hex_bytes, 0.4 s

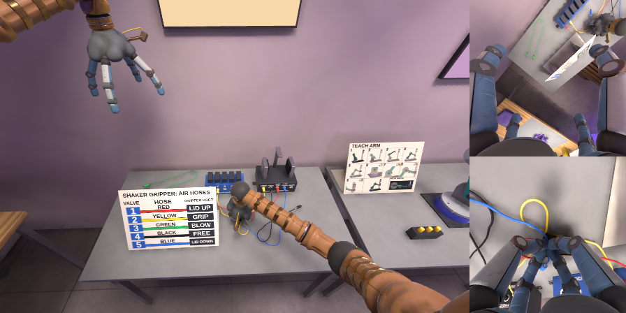R 36 935 523, 4 98 17, -54 -12 84, 4, tips 0 -12 177, 12 0 176, 0 12 177, -14 0 177. L -361 304 631, 0 100 0, 100 0 4, 195, tips 0 110 179, 110 0 179, 0 -110 179, -110 0 179. Base. Camera 962, 0 70 72, 100 0 0

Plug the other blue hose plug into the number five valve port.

7F280E7D2800800800FFF8007EC80380F8028067FA80C8057EC801807800800800800800800000800800800800800800800800800800800800800800800
